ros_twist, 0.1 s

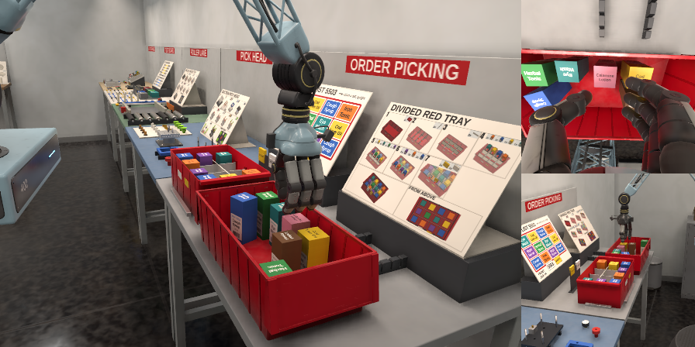R 681 31 185, 0 0 -100, 13 -99 0, 55, tips 0 -40 176, 30 38 178, 0 38 179, -30 38 178. Base. Camera 380 -726 508, 27 91 -31, 96 -28 2

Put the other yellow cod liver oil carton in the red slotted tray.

twist: {linear: {x: 0.076, y: -0.196, z: -0.024}, angular: {x: 0.00, y: 0.00, z: 0.00}}
gripper: {position: 0.055}
thumb: {thumb_x: 0.000, thumb_y: 0.000, thumb_z: 0.000}
index: {index_x: 0.000, index_y: 0.000, index_z: 0.000}
middle: {middle_x: 0.000, middle_y: 0.000, middle_z: 0.000}
ring: {ring_x: 0.000, ring_y: 0.000, ring_z: 0.000}
cmd_vel: {linear: {x: 0.000, y: 0.000}, angular: {z: 0.00}}
